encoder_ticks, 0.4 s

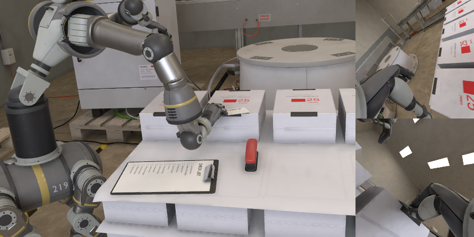R joints -63 109 20 79 87 96 8, 584 -474 718, 85 34 -40, 37 15 92, 0, tips 13 33 104, 17 42 105, 3 44 104, -10 43 102, -23 41 92. L joints 123 7 -75 118 52 -115 97, 590 -94 927, 0 0 -100, -100 0 0, 81, tips 13 10 103, 18 -89 104, 3 -89 105, -11 -90 102, -24 -88 86. Torso joints 86. Camera -294 -1655 1222, 48 81 -33, 84 -54 -9
1333,3284,2272,2942,3032,3145,2136,0,13,33,104,17,42,105,3,44,104,-10,43,102,-23,41,92,3446,2123,1198,3393,2641,737,3148,81,13,10,103,18,-89,104,3,-89,105,-11,-90,102,-24,-88,86,86

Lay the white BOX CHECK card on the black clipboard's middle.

1365,3267,2262,2958,3015,3124,2137,0,14,45,100,18,39,103,3,43,104,-11,40,102,-23,42,92,3447,2123,1198,3393,2642,736,3148,81,13,10,103,18,-89,104,3,-89,105,-11,-90,102,-24,-88,86,86
